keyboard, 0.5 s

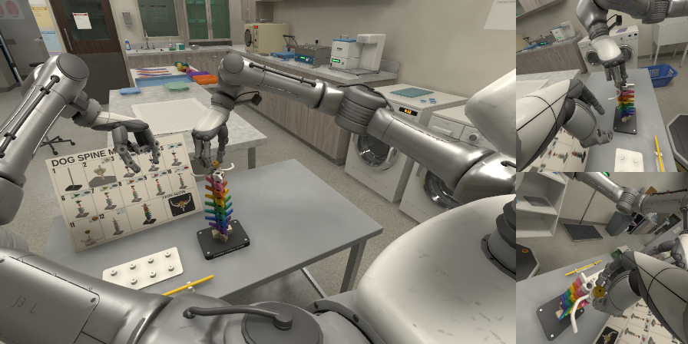R -122 342 630, -1 100 1, -59 0 -81, 22, tips 16 32 134, 26 72 135, 6 69 135, -11 44 67. L -280 308 562, 28 94 -19, -56 0 -83, 21, tips 14 -24 134, 17 -76 136, 7 -47 80, -11 -43 71. Base. Camera 1394, 0 51 86, 100 0 0

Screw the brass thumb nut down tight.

R> a1 w1 q19 x21 thumb 5 39 -19 index -3 -21 -8 middle -1 -17 -9 ring 0 0 -3
